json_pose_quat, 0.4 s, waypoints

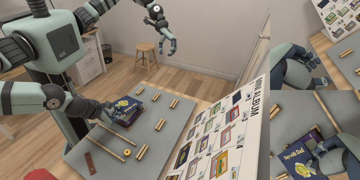R 446 -119 94, 16 95 -26, 10 -28 -96, 0, tips 13 33 104, 18 45 105, 3 43 104, -11 40 102. L 533 209 194, -6 -42 -91, -99 16 0, 30, tips 13 -18 104, 18 -61 105, 3 -61 105, -11 -61 102. Base. Camera 709 -464 534, -37 68 -63, 91 42 -8
{"right": {"position": [0.446, -0.119, 0.094], "rotation": [0.601, -0.793, 0.012, -0.095], "gripper": 0.000, "thumb": [0.013, 0.033, 0.104], "index": [0.018, 0.045, 0.105], "middle": [0.003, 0.043, 0.104], "ring": [-0.011, 0.040, 0.102]}, "left": {"position": [0.533, 0.209, 0.194], "rotation": [0.164, 0.631, -0.745, 0.142], "gripper": 0.030, "thumb": [0.013, -0.018, 0.104], "index": [0.018, -0.061, 0.105], "middle": [0.003, -0.061, 0.105], "ring": [-0.011, -0.061, 0.102]}, "base": [0.000, 0.000, 0.000]}

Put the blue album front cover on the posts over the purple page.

{"right": {"position": [0.448, -0.118, 0.079], "rotation": [0.607, -0.786, -0.002, -0.113], "thumb": [0.011, 0.043, 0.101], "index": [0.017, 0.040, 0.103], "middle": [0.004, 0.041, 0.103], "ring": [-0.010, 0.038, 0.101]}, "left": {"position": [0.534, 0.209, 0.193], "rotation": [0.165, 0.631, -0.745, 0.141], "index": [0.018, -0.060, 0.105]}}
